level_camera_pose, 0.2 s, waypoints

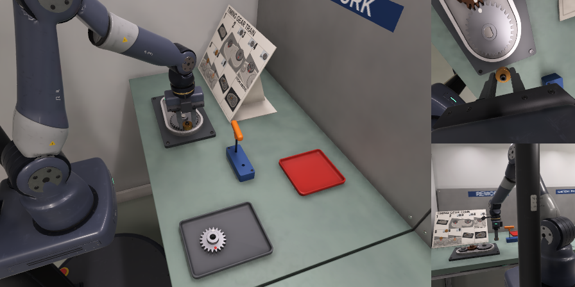R -102 583 697, 0 100 0, 98 0 21, 31. Base. Camera 664, -1 69 72, 100 2 0
R475646424500600500598500521031 B500500500

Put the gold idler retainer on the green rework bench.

R477646415500600500598500521000
